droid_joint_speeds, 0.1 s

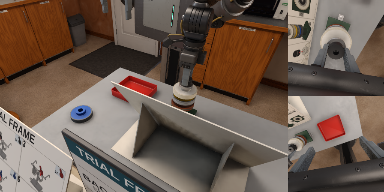R joints 151 -11 -123 81 -50 65 -172, 455 43 370, 0 0 -100, 0 -100 0, 110. L joints -35 136 41 134 -60 22 -88, 393 329 180, 0 0 -100, -97 -23 0, 37. Torso joints 708. Camera 921 571 553, -59 -50 -63, -65 76 1

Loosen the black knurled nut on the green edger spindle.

[0.00, 0.00, 0.00, -0.01, 0.00, 0.00, 0.00, 0.00, -0.04, -0.03, 0.08, 0.02, -0.07, -0.02, 1.81, 0.76, 0.000]
